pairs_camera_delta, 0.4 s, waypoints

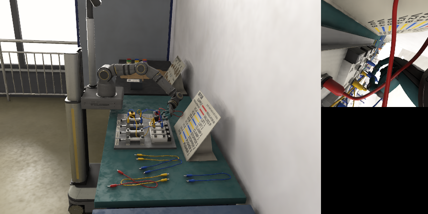R 0 70 1728, -87 45 -21, 40 38 -83, 2, tips 15 28 90, 18 46 92, 6 38 52. Base. Camera 832, 6 -92 -39

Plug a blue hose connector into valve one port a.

position x=-7 y=+7 z=-1 rotation rx=-5.1 ry=+2.4 rz=-0.6 grip=-2 thumb thumb_x=+1 thumb_y=+10 thumb_z=-5 index index_x=-1 index_y=-10 index_z=-6 middle middle_x=+0 middle_y=+0 middle_z=+0
